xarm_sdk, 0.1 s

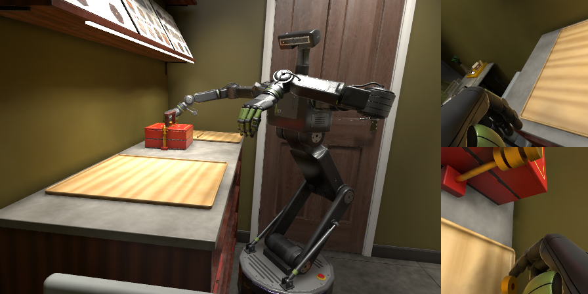R 478 -670 915, 20 -45 -87, 92 39 0, 12, tips 16 29 124, 16 66 125, 6 45 63, -10 42 56, -21 41 51. L 503 293 1048, 20 5 -98, -95 -23 -21, 24, tips 15 -27 124, 21 -66 125, 4 -67 126, -12 -66 122, -27 -69 109. Base. Camera 1006 1049 1196, -46 -86 -22, -89 46 4
right.set_servo_cartesian([477.6, -670.1, 914.8, 179.8, 29.7, 113.1])
right.set_gripper_position(102)
right.move_thumb(15.5, 28.9, 124.5)
right.move_index(15.9, 65.7, 125.2)
right.move_middle(6.3, 45.1, 62.7)
right.move_ring(-9.7, 42.4, 56.4)
right.move_little(-21.5, 41.5, 51.4)
left.set_servo_cartesian([502.8, 293.0, 1048.3, -167.9, 0.1, -76.7])
left.set_gripper_position(217)
left.move_thumb(15.0, -27.0, 124.2)
left.move_index(21.0, -66.3, 125.3)
left.move_middle(3.6, -66.5, 125.6)
left.move_ring(-12.2, -66.3, 121.6)
left.move_little(-27.3, -68.7, 109.1)
base.move(0.0, 0.0, 0.0)

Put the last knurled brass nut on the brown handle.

right.set_servo_cartesian([470.9, -661.3, 932.1, 179.9, 29.6, 113.2])
right.set_gripper_position(0)
right.move_thumb(16.3, 39.2, 121.4)
right.move_index(16.4, 55.8, 122.8)
right.move_middle(6.3, 45.1, 62.6)
right.move_ring(-9.9, 41.9, 56.4)
right.move_little(-21.1, 41.5, 51.4)
left.set_servo_cartesian([502.6, 293.0, 1048.3, -168.0, 0.1, -76.7])
left.set_gripper_position(218)
left.move_thumb(15.0, -26.7, 124.4)
left.move_index(21.0, -66.1, 125.3)
left.move_ring(-12.2, -66.5, 121.7)
left.move_little(-27.4, -68.8, 109.2)
base.move(0.1, 0.0, 0.0)
